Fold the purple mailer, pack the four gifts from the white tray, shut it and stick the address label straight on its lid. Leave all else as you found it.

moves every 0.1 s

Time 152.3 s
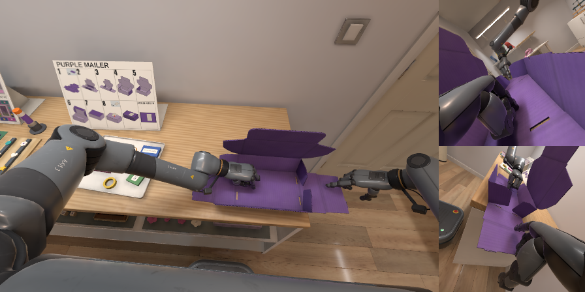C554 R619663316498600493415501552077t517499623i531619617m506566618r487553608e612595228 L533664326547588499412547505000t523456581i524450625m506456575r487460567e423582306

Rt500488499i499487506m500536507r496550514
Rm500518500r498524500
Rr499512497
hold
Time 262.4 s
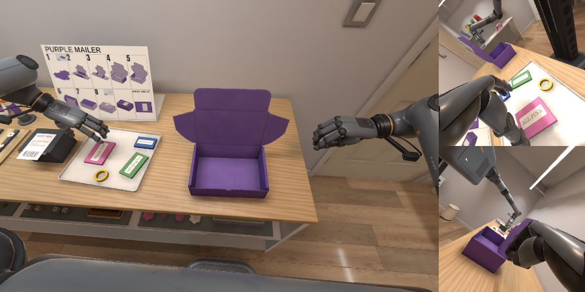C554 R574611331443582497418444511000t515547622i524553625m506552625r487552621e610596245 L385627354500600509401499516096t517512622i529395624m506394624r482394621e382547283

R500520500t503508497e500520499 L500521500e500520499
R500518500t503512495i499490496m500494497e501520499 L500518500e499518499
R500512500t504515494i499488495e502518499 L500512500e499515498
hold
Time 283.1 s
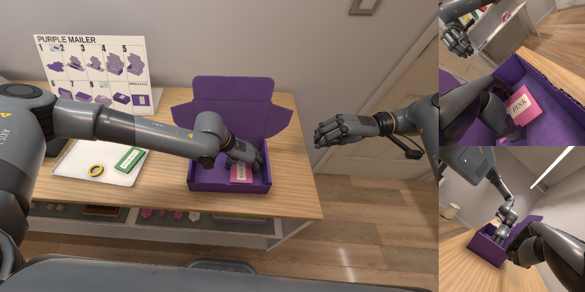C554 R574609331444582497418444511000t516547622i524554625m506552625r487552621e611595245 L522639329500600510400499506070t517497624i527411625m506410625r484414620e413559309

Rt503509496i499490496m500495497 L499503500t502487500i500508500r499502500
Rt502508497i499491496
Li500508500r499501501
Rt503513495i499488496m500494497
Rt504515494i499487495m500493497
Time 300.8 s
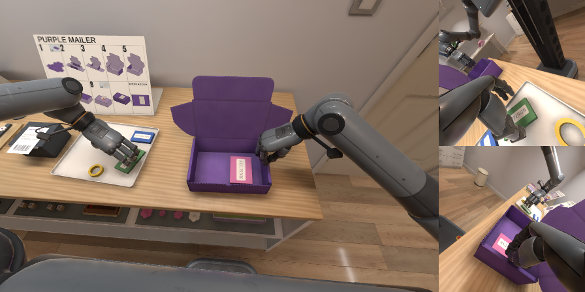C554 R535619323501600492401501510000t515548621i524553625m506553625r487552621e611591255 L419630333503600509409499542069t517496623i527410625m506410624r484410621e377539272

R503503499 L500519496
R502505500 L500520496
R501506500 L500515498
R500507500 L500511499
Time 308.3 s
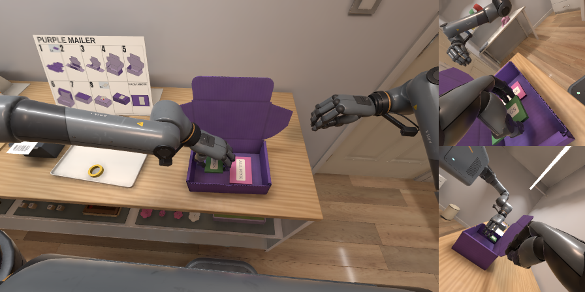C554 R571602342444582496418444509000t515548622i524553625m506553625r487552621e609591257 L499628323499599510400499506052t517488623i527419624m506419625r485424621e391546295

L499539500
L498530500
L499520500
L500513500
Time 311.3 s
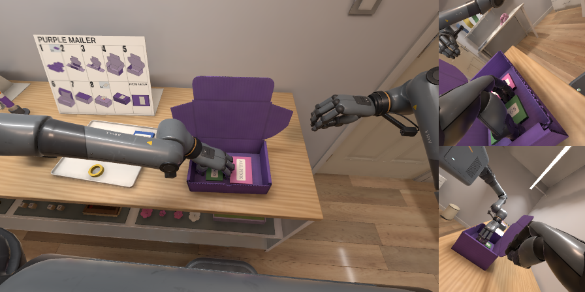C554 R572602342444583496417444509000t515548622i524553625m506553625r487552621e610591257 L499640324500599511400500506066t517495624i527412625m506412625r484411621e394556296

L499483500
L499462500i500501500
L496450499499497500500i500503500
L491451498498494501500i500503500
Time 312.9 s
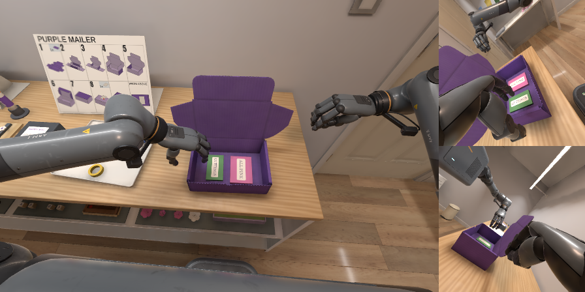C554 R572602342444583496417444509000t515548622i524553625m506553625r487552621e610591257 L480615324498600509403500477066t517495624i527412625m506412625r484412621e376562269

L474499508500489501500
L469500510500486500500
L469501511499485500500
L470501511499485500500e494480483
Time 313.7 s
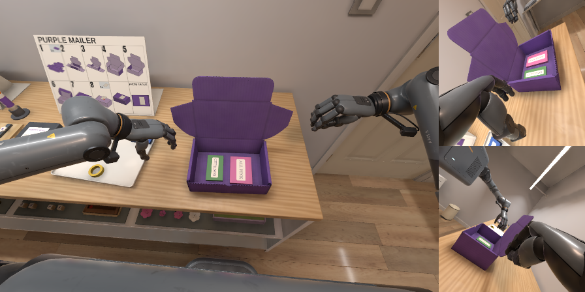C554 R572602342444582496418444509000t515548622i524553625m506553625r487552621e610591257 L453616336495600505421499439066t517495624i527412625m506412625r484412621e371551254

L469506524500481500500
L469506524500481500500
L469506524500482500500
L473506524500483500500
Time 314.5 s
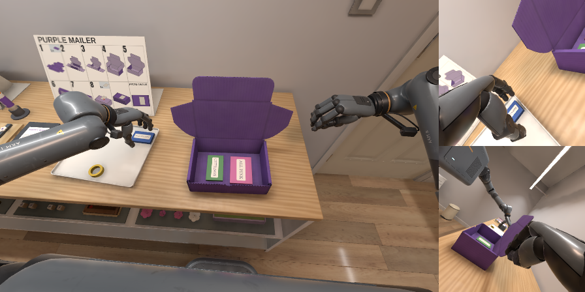C554 R572602342444583496417444509000t515548622i524553625m506553625r487552621e610591257 L432622356494600501458499409066t517495624i527412625m506412625r484412621e372563255

L489509522500486500500
L490512522500486500500
L492519522501486500500
L495519517501488500500
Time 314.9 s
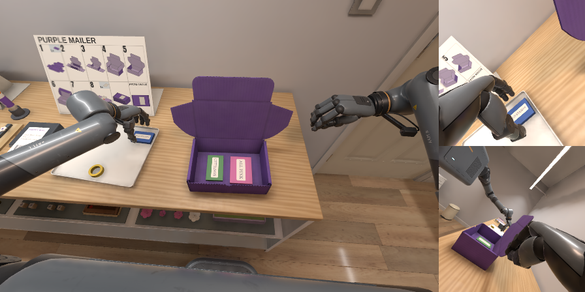C554 R572602342444583496417444509000t515548622i524553625m506553625r487552621e610591257 L426628367495600500481499402066t517495624i527412625m506412625r484412621e376574260

L498511508
hold
hold
hold
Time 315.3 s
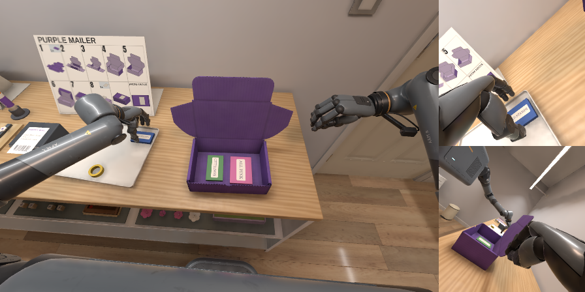C554 R572602342444583496417444509000t515548622i524553625m506553625r487552621e610591257 L425631369495600500486499401066t517495624i527412625m506412625r484412621e378577261

hold
hold
hold
hold
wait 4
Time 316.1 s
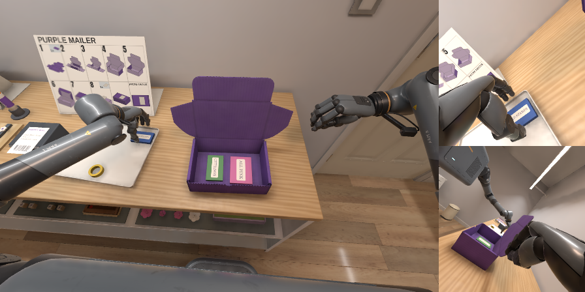C554 R572602342444583496417444509000t515548622i524553625m506553625r487552621e610591257 L425631369495600500486499401066t517495624i527412625m506412625r484412621e378577261

hold
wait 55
L499509500
L498517501
L498521501
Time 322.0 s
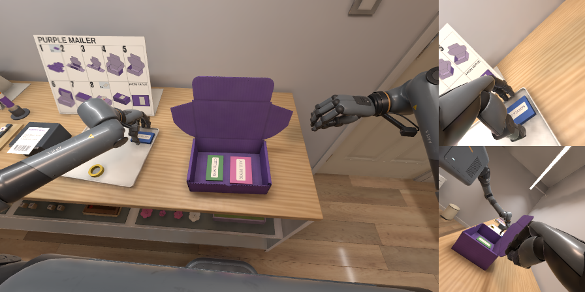C554 R572602342444583496417444509000t515548622i524553625m506553625r487552621e610591257 L424636369495600500486499401066t517495624i527412625m506412625r484412621e379579261

L499519501
L500512500
L500504500
L500501500
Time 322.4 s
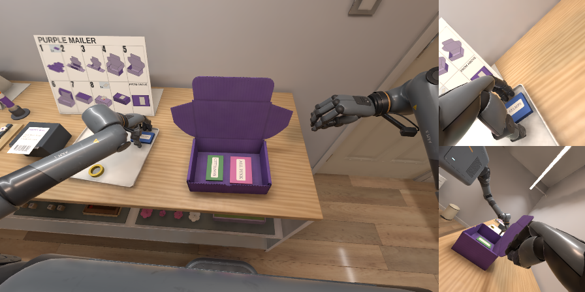C554 R572602342444583496417444509000t515548622i524553625m506553625r487552621e610591257 L424640369495600500486499401066t517495624i527412625m506413624r484412621e380582261

Lm500499500
hold
Lt500495500i499506500m500505500r500505500
hold
Lt500495500m500505500r500505500
Lt500495500i499505500m500505500r500505500
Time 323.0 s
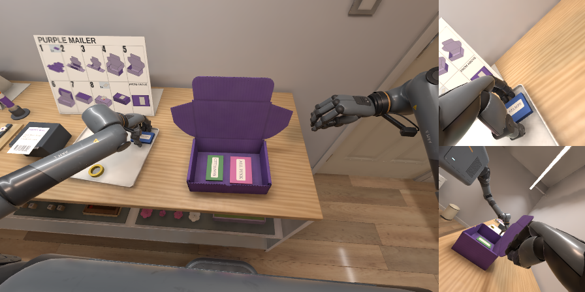C554 R572602342444583496417444509000t515548622i524553625m506553625r487552621e610591257 L424640369495600500486499401057t517491623i527417625m506418625r484417621e380582261

Lt500495500i499505500m500505500r500505500
Lt500495500i500505500m500505500r500505500
Lt500495500i500505500m500505500r500505500
Li500505500m500505500r500505500
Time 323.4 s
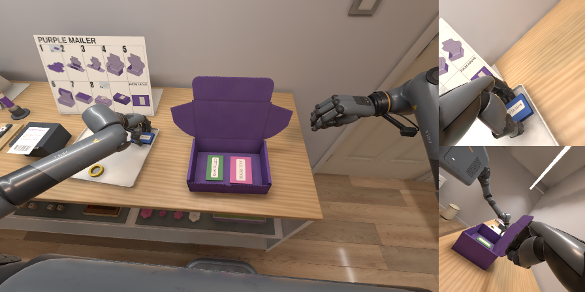C554 R572602342444583496417444509000t515548622i524553625m506553625r487552621e610591257 L424640369495600500486499401048t517488624i526422625m506423625r485423621e380582261

Lt500501500i500505500m500500499r500505500
Li500505500m500499500r500501500
Lt500499500i500499500m500501500
Lt500492500i500502500m500502500r500501500
Lt500486499i500504499m500504499
Lt501483498i499508499m500505499r500502499
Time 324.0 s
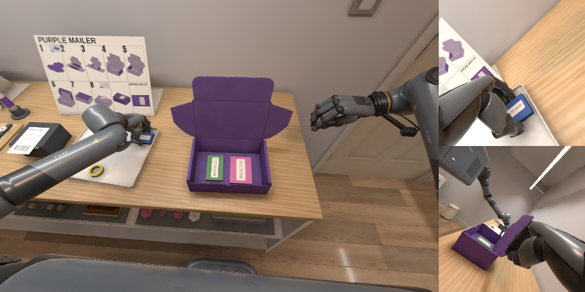C554 R572602342444583496417444509000t515548622i524553625m506553625r487552621e610591257 L424640369495600500486499401046t517487624i526424625m506424624r485425621e380582261

Lt501485498r500503499
Lt501484498i499508499m500506499
Lr500502500
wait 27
L499488496
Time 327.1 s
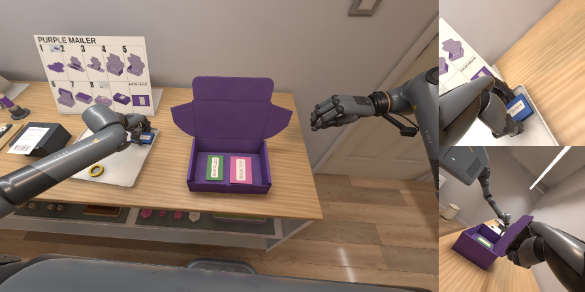C554 R572602342444583496417444509000t515548622i524553625m506553625r487552621e610591257 L424640369495600500486499401045t517486624i526425625m506425625r485425621e380582261

L500475491
L505470484500506500500
L510474477500513501500
L513476475500517501500
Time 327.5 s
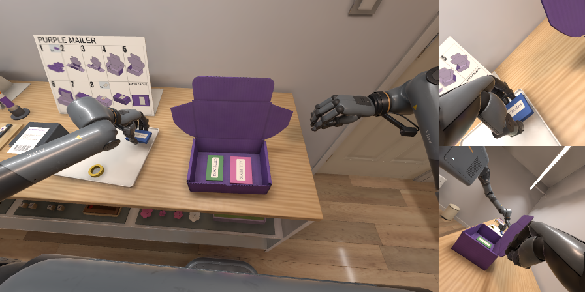C554 R572602342444583496418444509000t515548622i524553625m506553625r487552621e610591257 L427628362494600501474499404045t517486624i526425625m506425625r485425621e375573257

L513477475499517500500
L513476475499517499500
L514477475499517499500
L520483478500517500500e497468498
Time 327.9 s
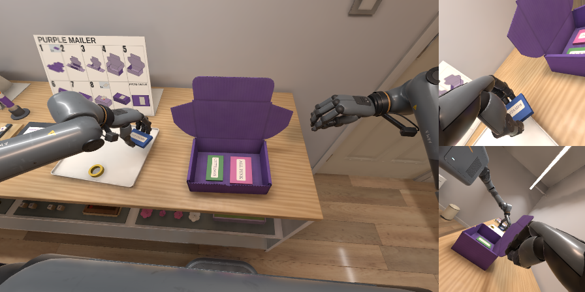C554 R572602342444583496418444509000t515548622i524553625m506553625r487552621e610591257 L435618351494600502451499413045t517486624i526425625m506425625r485425621e371557252

L526490481500518500500
L528493483499518500500
L528493483499518500500
L527493483500517500500
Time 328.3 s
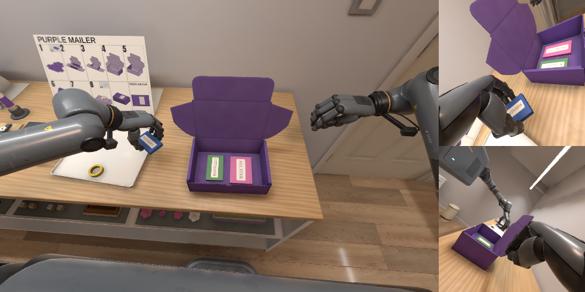C554 R572602342444583496417444509000t515548622i524553625m506553625r487552621e610591257 L448615342495600503429499429045t517486624i526425625m506425625r485425621e371551254

L528493482500517499500
L528493482500518499500
L528494483500518500500
L533496488499516500500
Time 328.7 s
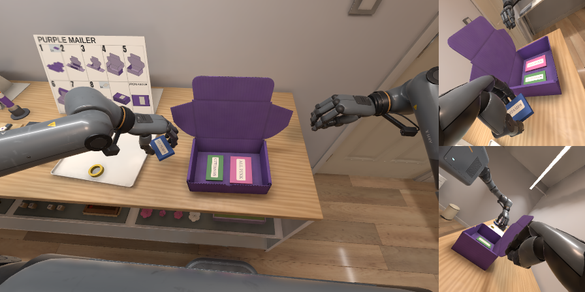C554 R572602342444583496417444509000t515548622i524553625m506553625r487552621e610591257 L460612334496600505414499450045t517486624i526425625m506425625r485425621e372553257

L538499493499515500500
L540500496500515500500
L540500496500515500500
L541499496500515499500
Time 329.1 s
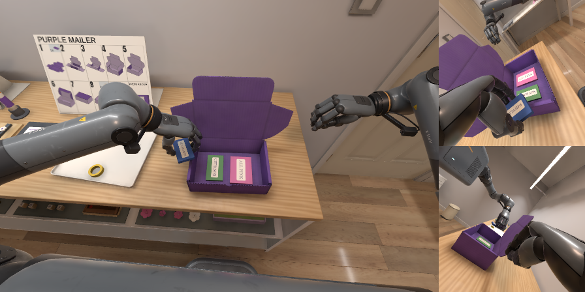C554 R572602342444583496417444509000t515548622i524553625m506553625r487552621e610591257 L478612331497600505404498470045t517486624i526425625m506425625r485425621e377567269

L541499496500515499500
L540500496500515500500
L540501496500514500500
L538504497500511499500
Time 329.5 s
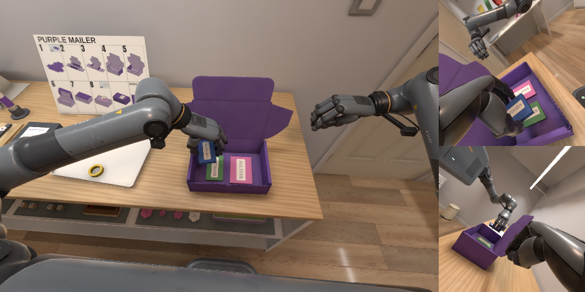C554 R572602342444583496417444509000t515548622i524553625m506553625r487552621e610591257 L494612329498600505401498489045t517486624i526425625m506425625r485425621e388576283

L536507498500508499500
L534509499500506500500
L534510500501506500500
L535510500501506499500
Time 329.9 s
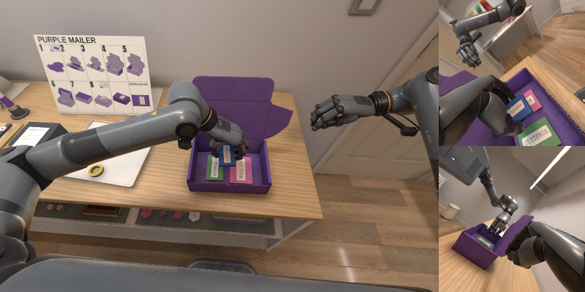C554 R572602342444583496417444509000t515548622i524553625m506553625r487552621e610591257 L511617328498600506400498502045t517486624i526425625m506425625r485425621e400582292

L533511500500505499500
L522516500500503500500
L511521500
L504524500
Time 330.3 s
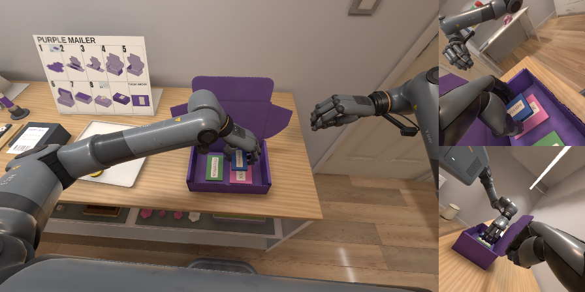C554 R571602342444583496417444509000t515548622i524553625m506553625r487552621e609591257 L519623328498600506400498506045t517486624i526425625m506425625r485425621e409586296

L503524499
L504525500
L505523500
L504514500
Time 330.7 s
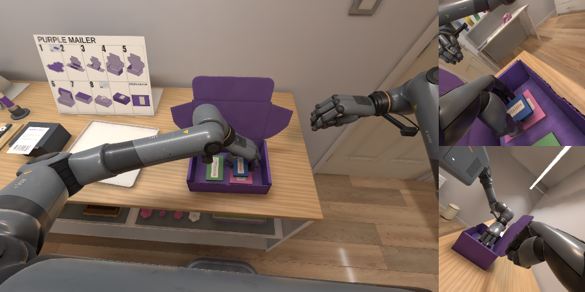C554 R571602342444583496417444509000t515548622i524553625m506553625r487552621e610591257 L521635328499600505400498505045t517486624i526425625m506425625r485425621e411590294

L501504499
hold
hold
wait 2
L500500500
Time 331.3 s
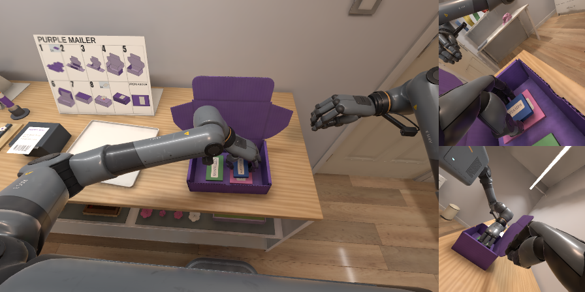C554 R572602342444583496417444509000t515548622i524553625m506553625r487552621e610591257 L521635328499600506400499505045t517486624i526425625m506425625r485425621e411591294

hold
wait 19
L500505500
L500510500
L500508500
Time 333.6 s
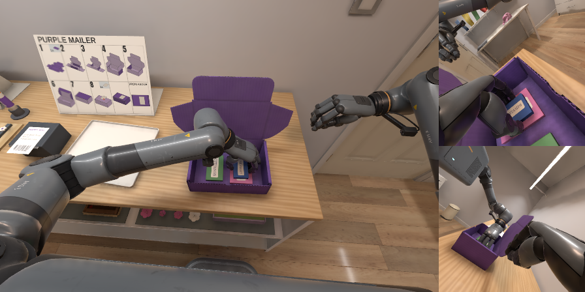C554 R572602342444583496417444509000t515548622i524553625m506553625r487552621e610591257 L522637328499600506400499505045t517487624i526425624m506425625r485425621e411592294

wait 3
Lt501487498i500506499m500504499
Lt500495500i500502500m500502500r500501500
Lt500501500i500499500m500499500r500499500
Lt500501500r500498500
Lt500501500i500497500m500498500r500497500
Lt500501500i500496500m500497500r500497500
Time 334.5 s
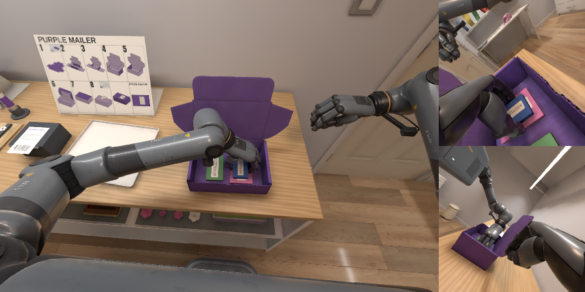C554 R572602342444583496417444509000t515548622i524553625m506553625r487552621e610591257 L522637328499600506400499505049t517489624i526424624m506424625r485423621e412592294

Lt500504500i501492501m500493500r499494500
Lt500506500i501488501m500489500r499491500
Lt500504500i501487501m500489500
L500503499t501500500i501487500m500496500
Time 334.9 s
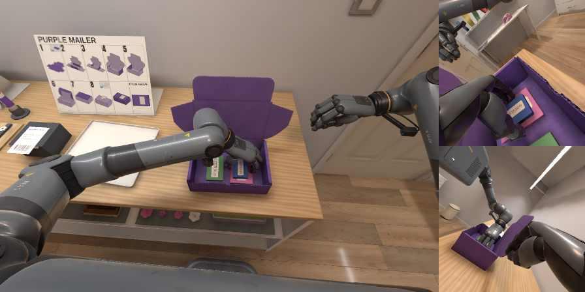C554 R572602342444583496417444509000t515548622i524553625m506553625r487552621e610591257 L521637328499600506400499505064t516494624i527414625m506412625r484414621e411592294

Lt500498500i501490499m500501500r500499500
Li500496500m500501500
Lt500492500i500505500m500501500
Lt501490500i499508501m500502500
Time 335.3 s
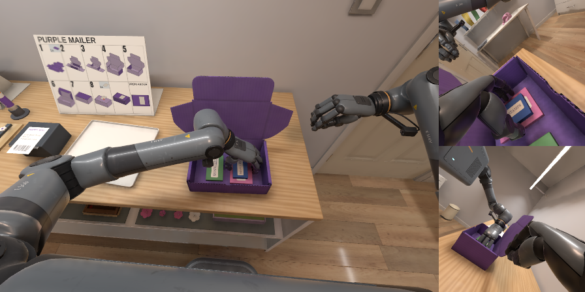C554 R572602342444583496417444509000t515548622i524553625m506553625r487552621e610591257 L521638328499600506400499505065t516492624i528409625m506412625r484414621e411592294

Lt501490500
Li500506500m500504500
Lt500493500r500506500
Lt500496500i500503500
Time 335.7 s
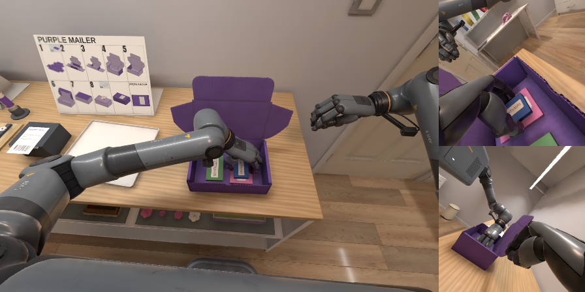C554 R572602342444583496417444509000t515548622i524553625m506553625r487552621e610591257 L521637328499600506400499505056t517487624i527416625m506414625r484417621e411592294

Lt500498500i500501500m500502500
Lt500499500i500499500m500501500r500501500
Lt500500499
Lt500501500
hold
Lt500501500
Li500498500
hold
Lt500501500
hold
Lt500501500
hold
hold
Lt500501500
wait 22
L497494500t500501500m500500499
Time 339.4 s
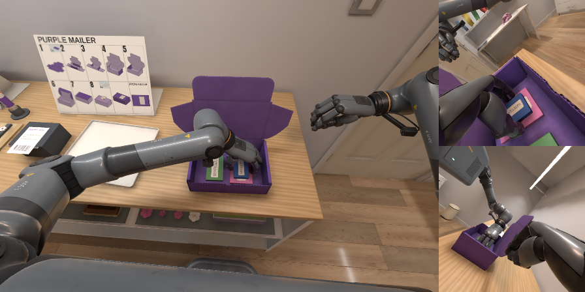C554 R572602342444583496417444509000t515548622i524553625m506553625r487552621e610591257 L521637328499600506400499505057t517489623i527416625m506414625r484419621e411592294

L495486500t500502500m500499500r500498500
L495480501t500503500r500496500
L496478501t500503500r499494500
L497476500t500503500
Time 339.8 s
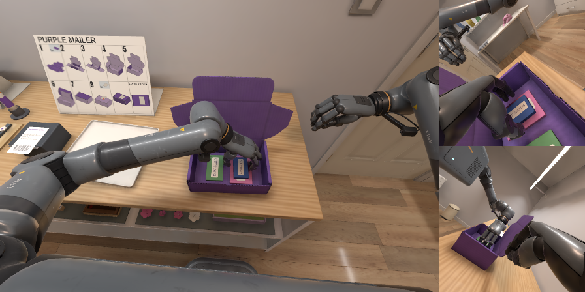C554 R572602342444583496417444509000t515548622i524553625m506553625r487552621e610591257 L520630328499600506400499505061t516491623i527414625m506414625r484416621e409589295

L494476500
L482476499
L470475497
L464475496
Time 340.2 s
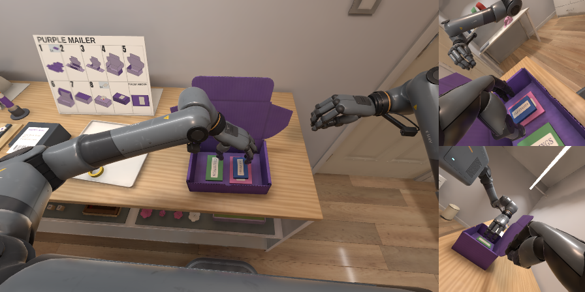C554 R571602342444582496418444509000t515548622i524553625m506553625r487552621e609591257 L512619327499600506400499505063t516493623i527414625m506413625r484413621e402584293

L462477496
L460486498
L457495501
L454500502499499500500
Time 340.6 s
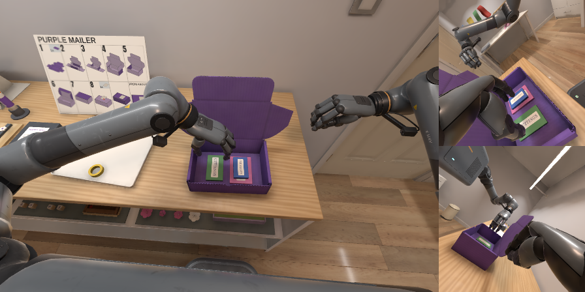C554 R572602342444582496418444509000t515548622i524553625m506553625r487552621e610591257 L495613327499600506400499505063t516493623i527414625m506413625r484413621e390576285

L453501503
L453501503500499500500
L453500502
L453500502500499501500
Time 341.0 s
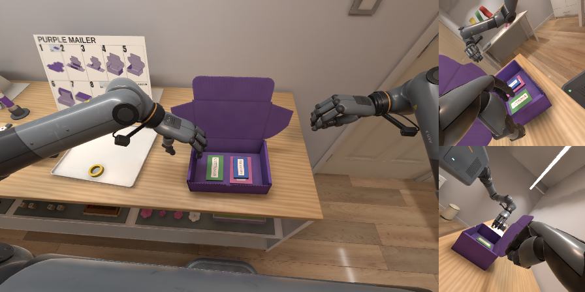C554 R572602342444583496418444509000t515548622i524553625m506553625r487552621e610591257 L475613328500600506400500504063t516493623i527414625m506413625r484413621e379568272

L454501503e485472475
L452504502499499501500
L449506500499499500500
L448508499499499500500
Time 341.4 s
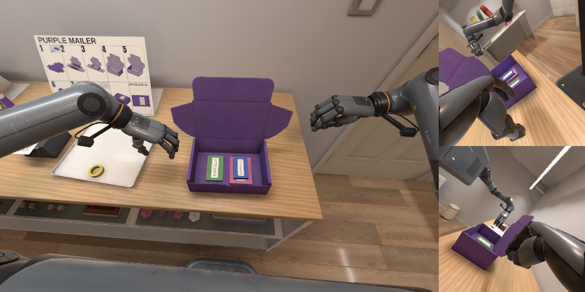C554 R572603342444583496418444509000t515548622i524553625m506553625r487552621e610591257 L454615329500600506400500502063t516493623i527414625m506413625r484413621e373556260

L448508499500499501500
L449508500500499501500
L449508500e500477489
L449508500499499500500
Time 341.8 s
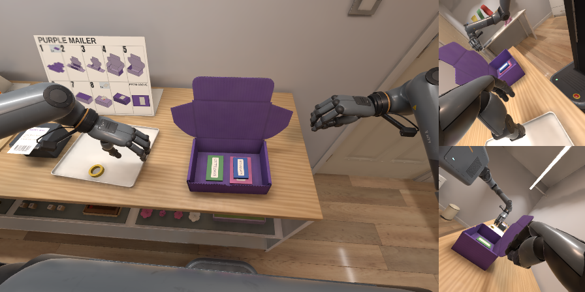C554 R572602342444583496418444509000t515548622i524553625m506553625r487552621e610591257 L432618329499600506400499501063t516493623i527414625m506413625r484413621e371545253

L449508500
L448508499500499501500
L450509499500499501500
L459514500
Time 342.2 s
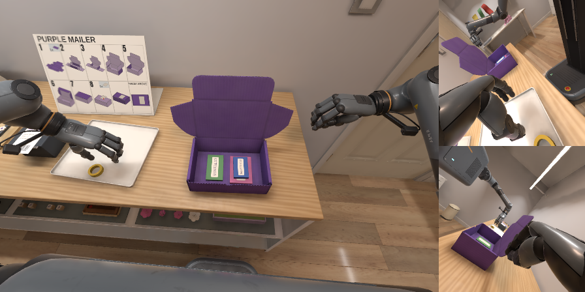C554 R572601342444583496417444509000t515548622i524553625m506553625r487552621e610591257 L410621329499600506400499499063t516493623i527414625m506413625r484413621e372540250

L467520501
L471523501
L474522501
L484514501
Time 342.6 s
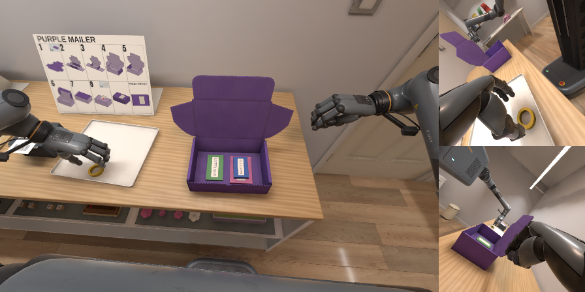C554 R572602342444583496417444509000t515548622i524553625m506553625r487552621e610591257 L397630329499600506400500499063t516493623i527414625m506413625r484413621e371551249

hold
L500500500
hold
hold
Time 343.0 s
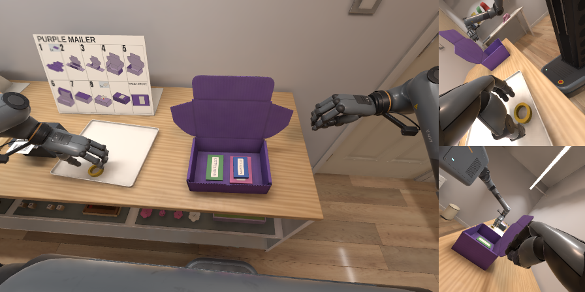C554 R572602342444583496417444509000t515548622i524553625m506553625r487552621e610591257 L396631329499600506400499499063t516493623i527414625m506413625r484413621e371552250

hold
hold
hold
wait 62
L500501500
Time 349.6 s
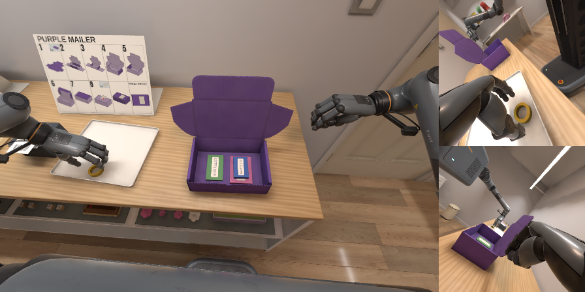C554 R572602342444583496417444509000t515548622i524553625m506553625r487552621e610591257 L396631329499600506400499499063t516493623i527414625m506413625r484413621e371552250

L500507499
L501514498e500506501
L501518498
L501516499
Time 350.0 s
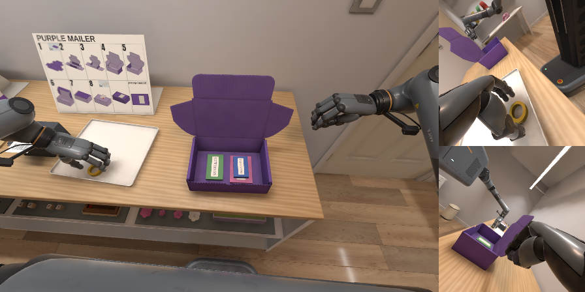C554 R572601342444583496417444509000t515548622i524553625m506553625r487552621e610591257 L396635329499600506400499499063t516493623i527414625m506413625r484413621e371554250

L501510500
hold
hold
hold
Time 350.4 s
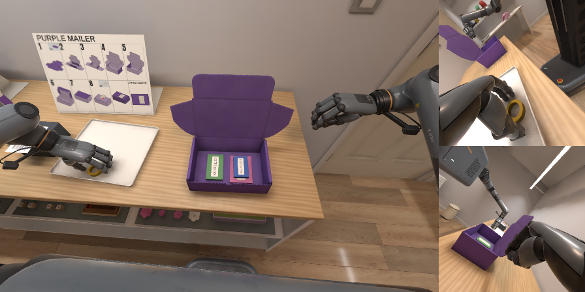C554 R572601342444583496417444509000t515548622i524553625m506553625r487552621e610591257 L396638329499600506400499499063t516493623i527414625m506413625r484413621e371556250

Lt500497500i500502500m500503500r500503500
Lt500494500i500505500m500505500r500505500
Lm500505500
Lt500495500i500505500m500505500r500505500
Lt500496500i500505500m500505500r500505500
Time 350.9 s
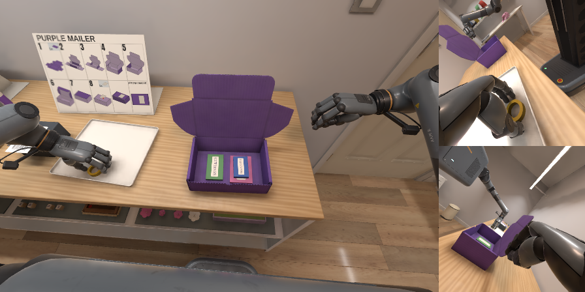C554 R572601342444583496417444509000t515548622i524553625m506553625r487552621e610591257 L396638329499600506400499499052t517487623i527419625m506419625r484418621e371556250

Lt500496500i500505500m500505500r500505500
Lt500496500i500505500m500505500r500505500
Lt500496500i500505500m500505500r500505500
Lt500496500i499505500m500505500r500505500
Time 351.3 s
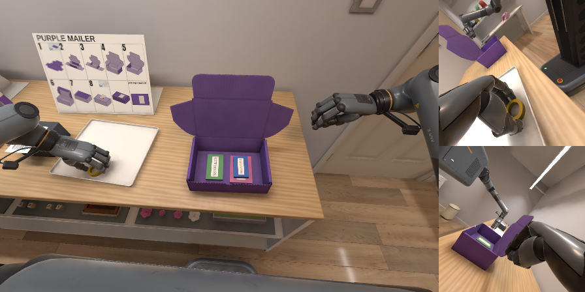C554 R572601342444583496417444509000t515548622i524553625m506553625r487552621e610591257 L396638329499600506400499499041t517483624i526425625m506425625r485425621e371556250

Lt500496500i500502500m500505500r500505500
Lt500501500i500500499m500506500r500505500
Lt501497499i500503499m500501499r500505500
Lt501491499i500506499m500501499
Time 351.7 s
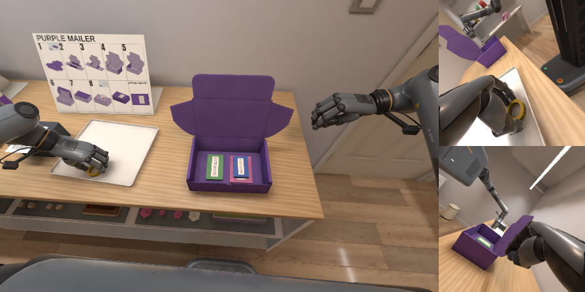C554 R572601342444583496417444509000t515548622i524553625m506553625r487552621e610591257 L396638329499600506400499499038t517483624i526427624m506430625r485431621e371556250

Lt501489498
Lm500501500r500501500
Lt501491499i499507499m500503499r500501500
Lt501492499
